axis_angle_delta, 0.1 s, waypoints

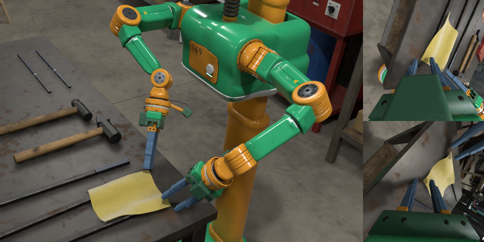R 375 116 27, 43 45 -78, 55 56 62, 32. L 397 266 31, 34 -51 -79, 45 -65 62, 33. Camera 881 899 807, -50 -65 -56, -82 57 7

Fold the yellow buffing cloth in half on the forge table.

right position: 0.0 0.0 0.0; rotation: -0.67 0.74 -0.12 0.2
left position: 0.1 0.0 -0.1; rotation: 0.25 0.47 -0.85 0.1
